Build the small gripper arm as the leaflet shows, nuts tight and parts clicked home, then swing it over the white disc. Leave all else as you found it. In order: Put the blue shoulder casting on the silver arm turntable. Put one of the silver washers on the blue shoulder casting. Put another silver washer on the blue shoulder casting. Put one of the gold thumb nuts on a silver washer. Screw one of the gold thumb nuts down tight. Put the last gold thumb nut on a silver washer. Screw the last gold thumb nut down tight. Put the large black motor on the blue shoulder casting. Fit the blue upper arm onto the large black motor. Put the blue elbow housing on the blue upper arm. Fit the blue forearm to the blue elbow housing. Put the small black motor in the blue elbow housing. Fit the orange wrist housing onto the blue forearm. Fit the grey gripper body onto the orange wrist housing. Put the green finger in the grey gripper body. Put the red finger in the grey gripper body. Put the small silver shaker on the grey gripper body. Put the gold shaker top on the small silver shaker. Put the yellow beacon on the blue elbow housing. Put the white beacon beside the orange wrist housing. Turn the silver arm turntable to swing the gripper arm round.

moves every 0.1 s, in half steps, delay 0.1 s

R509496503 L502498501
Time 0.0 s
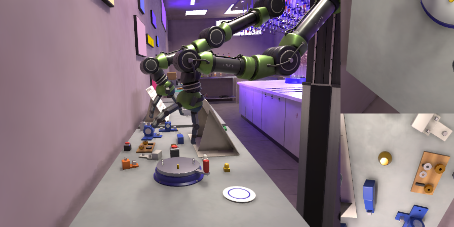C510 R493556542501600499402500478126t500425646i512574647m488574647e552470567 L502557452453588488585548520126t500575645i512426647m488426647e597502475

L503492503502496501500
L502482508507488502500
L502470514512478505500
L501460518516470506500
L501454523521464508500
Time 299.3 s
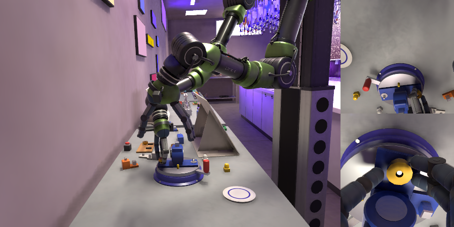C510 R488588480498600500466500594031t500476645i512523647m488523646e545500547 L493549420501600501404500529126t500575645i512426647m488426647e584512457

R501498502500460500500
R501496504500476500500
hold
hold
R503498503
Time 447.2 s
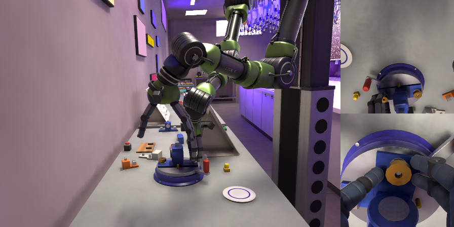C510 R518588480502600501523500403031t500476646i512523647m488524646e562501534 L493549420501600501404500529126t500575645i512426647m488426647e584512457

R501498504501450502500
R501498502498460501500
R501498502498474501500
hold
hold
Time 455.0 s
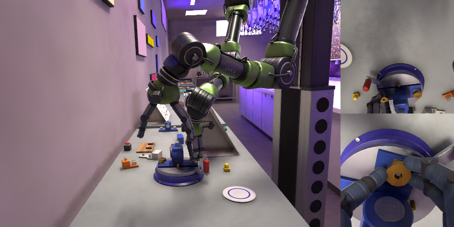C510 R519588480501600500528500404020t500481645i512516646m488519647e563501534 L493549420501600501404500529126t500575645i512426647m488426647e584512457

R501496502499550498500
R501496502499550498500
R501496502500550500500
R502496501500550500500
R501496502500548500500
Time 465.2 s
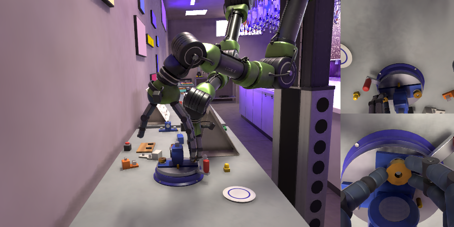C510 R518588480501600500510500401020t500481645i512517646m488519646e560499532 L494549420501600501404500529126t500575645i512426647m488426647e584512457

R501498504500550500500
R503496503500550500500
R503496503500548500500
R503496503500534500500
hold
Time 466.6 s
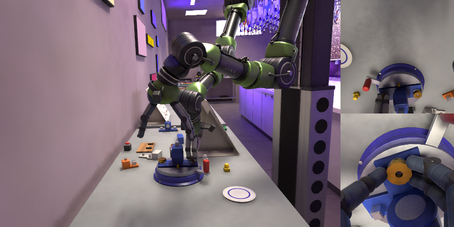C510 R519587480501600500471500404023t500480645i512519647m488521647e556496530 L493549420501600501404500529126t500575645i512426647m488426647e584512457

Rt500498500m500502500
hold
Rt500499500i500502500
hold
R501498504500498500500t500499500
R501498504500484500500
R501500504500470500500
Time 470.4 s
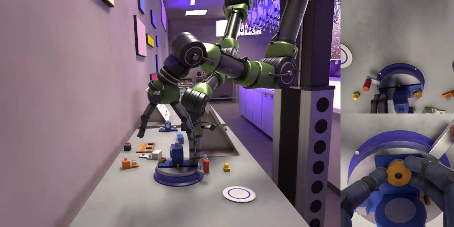C510 R519588480501600500496500400020t500481645i512516646m488520647e559498531 L494549420501600501404500529126t500575645i512426647m488426647e584512457

R501498502500548500500
R501498502500534500500
hold
hold
hold
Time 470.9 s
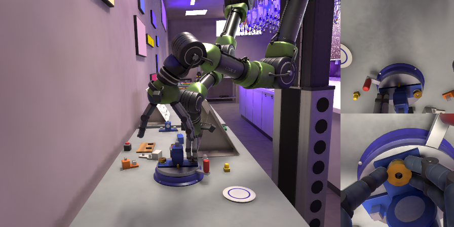C510 R519588480501600500471501404020t500481645i512516646m488519647e555495529 L494549420501600501404500529126t500575645i512426647m488426647e584512457

hold
Rt500509497i500494498m500493498
Rt500503499i500498499m500498499
Rt500499500i500501500m500501500
Rt500498500i500502500m500502500
Rt500497500i500504500m500503500
Rt500496500i500504500m500504500
Ri500504500m500502500
Ri500504500
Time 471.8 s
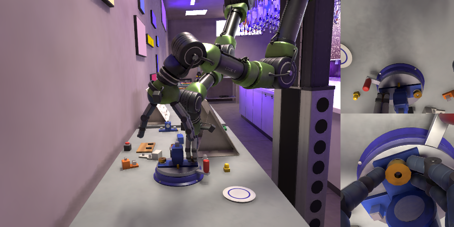C510 R518588480501600500471500404028t500477646i512520646m488523647e555495529 L493549420501600501404500529126t500575645i512426647m488426647e584512457

hold
hold
R503498503500498500500
R503498503500484500500
R501498504500470500500
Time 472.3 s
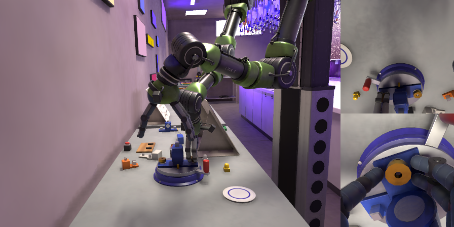C510 R518588480501600500472501404032t500475646i512524647m488524647e555495529 L494549420501600501404500529126t500575645i512426647m488426647e584512457

R501498504498458501500
R502498506498452501500
R502498506500450500500
R502498506500450500500
R501498504500450500500
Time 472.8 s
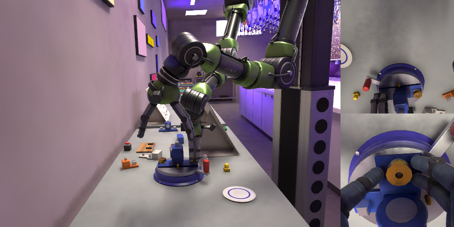C510 R518588480502600500505500400032t500475646i512524647m488524647e560498532 L494549420501600501404500529126t500575645i512426647m488426647e584512457

R503498503501450502500
R502498501501450502500
R502498501501450502500
R501498502500450500500
R501498502500454500500
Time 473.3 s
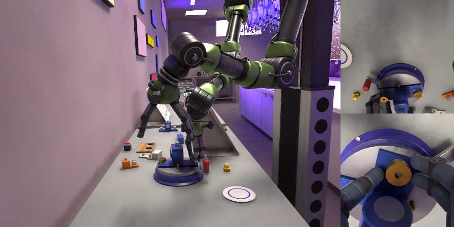C510 R518588480501600501540500408032t500475646i512524647m488524647e564503536 L494549420501600501404500529126t500575645i512426647m488426647e584512457

R499498502500466500500
hold
hold
hold
R503498503
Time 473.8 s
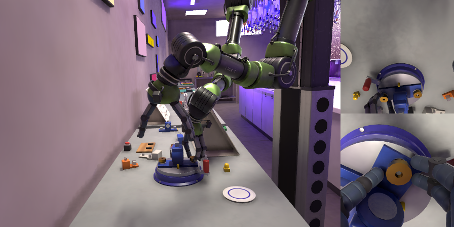C510 R518588480501600501553500415032t500475646i512524647m488524647e566504538 L493549420501600501404500529126t500575645i512426647m488426647e584511457

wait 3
Rt500506500i500495500m500495500
hold
Rt500506500i500495500m500495500
Ri500495500m500499500
Rt500500499i500495500
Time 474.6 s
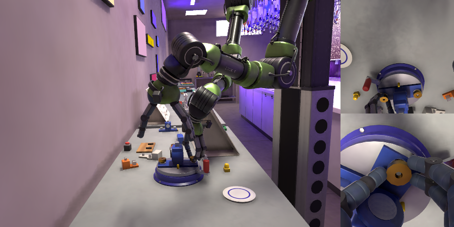C510 R518588480501600501553500415023t500480646i512518647m488521647e566504538 L494549420501600501404500529126t500575645i512426647m488426647e584511457

Ri500495500m500500499
R501500502498508501500t500506498i500498499m500495498
R501500502498524501500t500510497i500496498m500492498
R501498502500538500500t500509498i500497498m500494499
R502498499500546500500i500496499m500493499
R502498499500550500500t500509497i500494498m500492498
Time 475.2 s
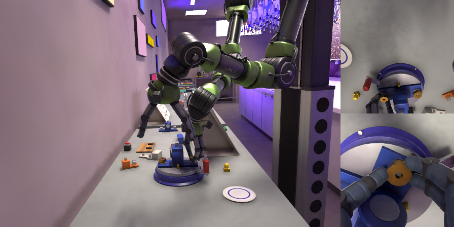C510 R518588480501600501541500409021t500481645i512517646m488521647e564502535 L494549420501600501404500529126t500575645i512426647m488426647e584511457

R500496500500550500500t500510497
R501498502500550500500t500511496i500493497m500491497
R501498502500550500500t500512496
R501498502500550500500
R501496502500550500500
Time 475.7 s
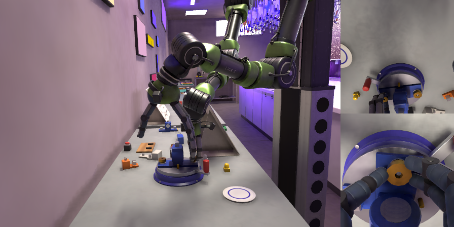C510 R518588480501600500511500401020t500482645i512517646m488520647e560499532 L494549420501600501404500529126t500575645i512426647m488426647e584511457

R501496502500550500500t500511496
R501496502500550500500
R501498502500542500500
R501498502498528501500
hold
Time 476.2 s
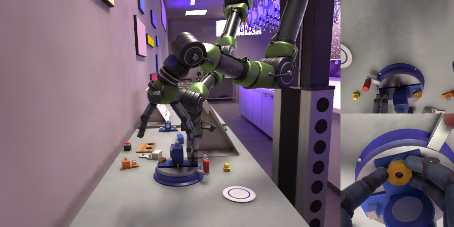C510 R519588480501600500474501403020t500482645i512517646m488520647e556495529 L494549420501600501404500529126t500575645i512426647m488426647e584512457

hold
hold
R501496502500500500500
Rt500508497i500495498m500493498
Rt500503499i500498499m500498499
Rt500499500i500501500m500501500
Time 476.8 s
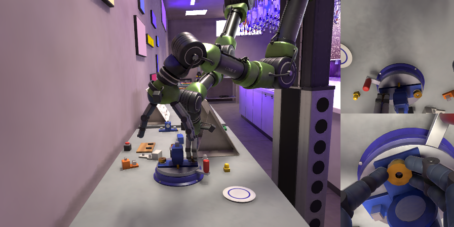C510 R519588480501600500471500404020t500482645i512517646m488520647e556495529 L494549420501600501404500529126t500575645i512426647m488426647e584512457

Rt500498500i500502500m500502500
Rt500497500i500503500m500503500
Rt500497500i500504500m500504500
Rm500502500
Rt500498500
Ri500502500
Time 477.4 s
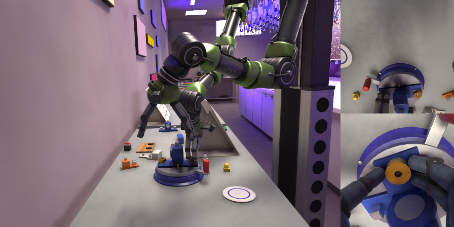C510 R518588480501600500471500404030t500476646i512522646m488524647e556495529 L493549420501600501404500529126t500575645i512426647m488426647e584512457

Rt500499500
R503498503500498500500
R501500504500484500500
R501500502500468500500
R501498502500456500500
R501498502500452500500
R501498504500450500500
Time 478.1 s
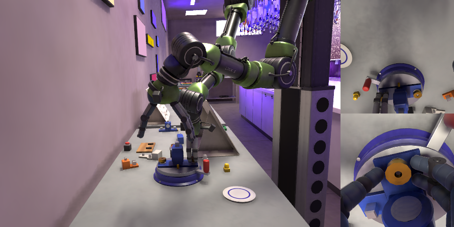C510 R518588480502600500488500401031t500476646i512523646m488524647e558496530 L493549420501600501404500529126t500575645i512426647m488426647e584512457

R501498504500450500500
R503498503501450502500
R503498503499450502500
R503498503501450502500
R501496504500450500500
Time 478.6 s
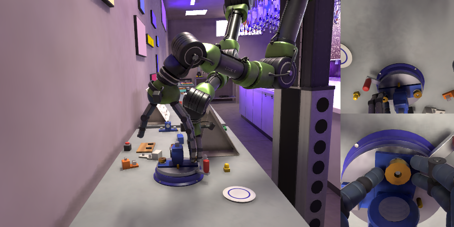C510 R518588480501600501523500403031t500476646i512523646m488524647e562501534 L493549420501600501404500529126t500575645i512426647m488426647e584512457

R501498504500450500500
R501500504500454500500
R503500503500466500500
hold
hold
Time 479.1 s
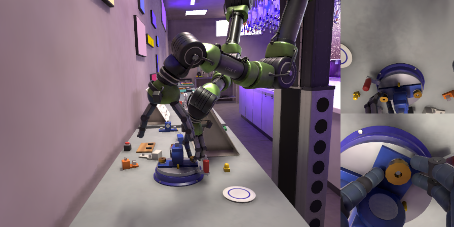C510 R518588480502600501550500414031t500476646i512523646m488524647e565504537 L494549420501600501404500529126t500575645i512426647m488426647e584512457

hold
hold
Rt500504500i500497500m500495500
Rt500505500i500496500
Rt500505500m500495500
Ri500496501m500495500
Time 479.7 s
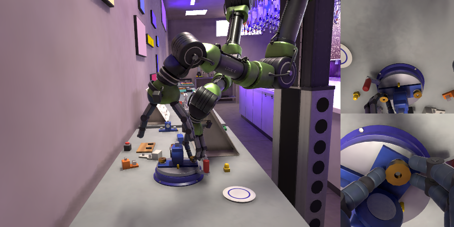C510 R518588480501600501553500415024t500479646i512520646m488520647e566504538 L493549420501600501404500529126t500575645i512426647m488426647e584511457

R501498502498504501500t500500499i500496501m500499500
R501498502498516501500i500495500
R501498502500532500500i500494499m500500499
R501498502500542500500t500502500i500498499m500497499
R501498502500548500500t500506498i500496498m500493498
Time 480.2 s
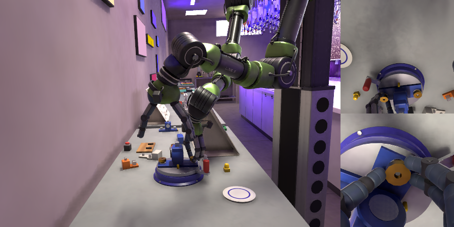C510 R519588480501600501541500409023t500478645i512516647m488520647e564503536 L494549420501600501404500529126t500575645i512426647m488426647e584512457

R501498504500550500500t500510497i500494498m500491498
R501498504500550500500t500511496i500492497m500491497
R501498504500550500500
R503498503500550500500m500491497
R501496504500550500500
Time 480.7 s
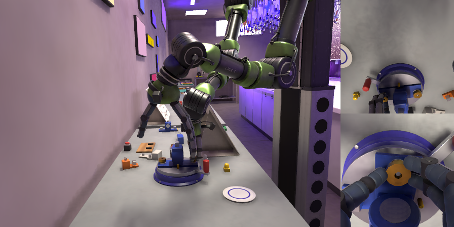C510 R519588480501600500507500400020t500481645i512516646m488519647e560499532 L493549420501600501404500529126t500575645i512426647m488426647e584512457

R501496504500550500500
R501496504500550500500
R501496504500548500500
R501496504500534500500
R501496504500520500500
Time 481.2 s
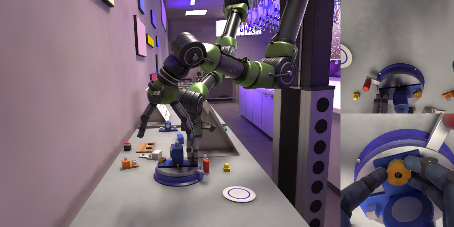C510 R519588480501600500474500403020t500481645i512516646m488519647e556496530 L494549420501600501404500529126t500575645i512426647m488426647e584512457

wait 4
Rt500505499i500496499m500495499
Rt500499500i500499500m500499500
Rt500498500i500501500m500501500
R501498504t500497500i500503500m500503500
Rt500497500i500503500m500503500
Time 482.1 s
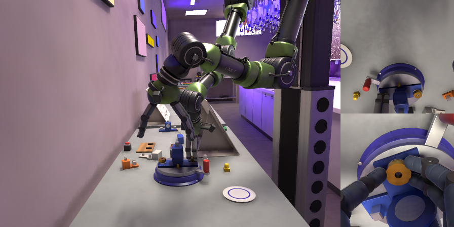C510 R519588480501600500470500405023t500479645i512517647m488520647e556495529 L494549420501600501404500529126t500575645i512426647m488426647e584512457

Rt500498500
Rt500500499i500502500
Ri500501499
Rt500501500i500501499
hold
R503498503500492500500
R503498503500476500500t500499500i500503500
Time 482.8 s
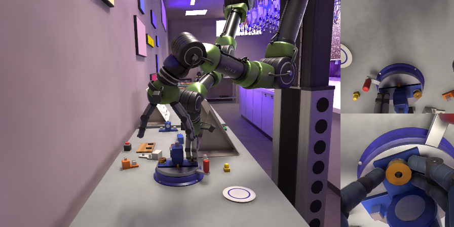C510 R518588480501600500471500404027t500477645i512521646m488523647e556495529 L493549420501600501404500529126t500575645i512426647m488426647e584512457

R501498504500462500500t500499501
R501498504500454500500t500498501
R501498504500450500500
R503498503500450500500
R503498503500450500500
